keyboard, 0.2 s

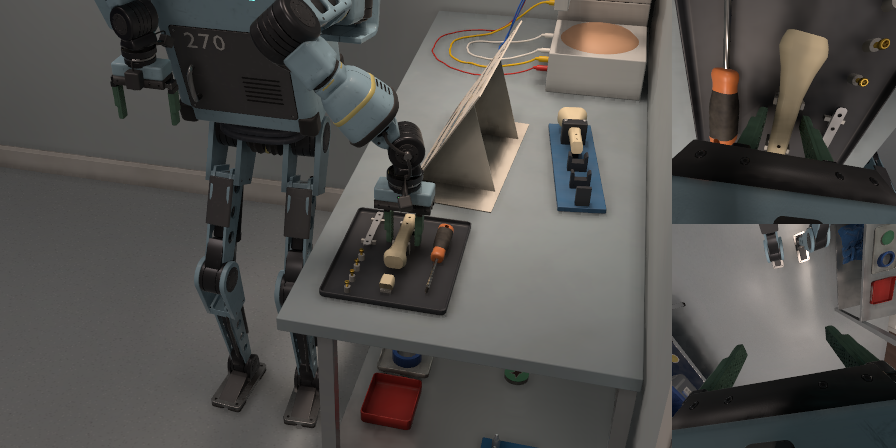R -408 857 1710, 0 100 0, 96 0 -29, 110. L 111 1036 1507, 1 100 1, -96 0 28, 46. Base. Camera 1060, -1 55 83, 100 2 0

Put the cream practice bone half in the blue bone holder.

L> x40
